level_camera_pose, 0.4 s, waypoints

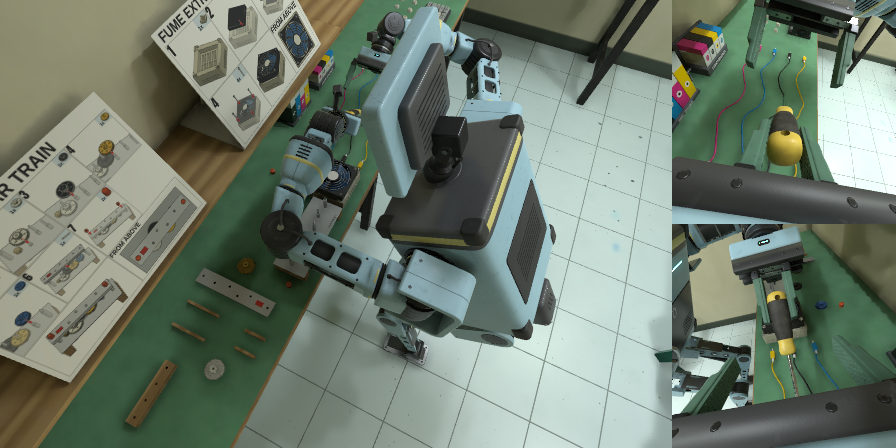R 87 896 954, -38 49 -78, -90 -1 43, 110. L 46 912 870, 34 58 74, 90 1 -43, 32. Base. Camera 1892, 0 88 48, 100 0 0
R522724489462549422410499543110 L512728468534558574590501457032 B500500500

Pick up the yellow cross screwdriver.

R522723490 L512728468534558574590501457000
